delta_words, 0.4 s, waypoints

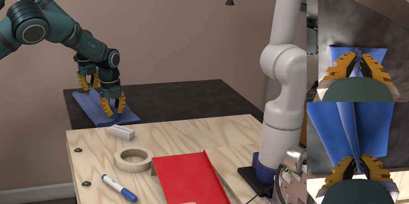R -123 603 1417, 10 99 5, 90 -11 43, 5. L -240 605 1666, 11 99 5, 90 -12 42, 3. Camera 629, 1 37 93, 100 -3 0

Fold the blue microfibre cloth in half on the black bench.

R right 12 down 10 away 6 tipaway 1 tipright 2 open 1 L right 12 down 10 away 5 tipaway 1 tipright 2 open 1
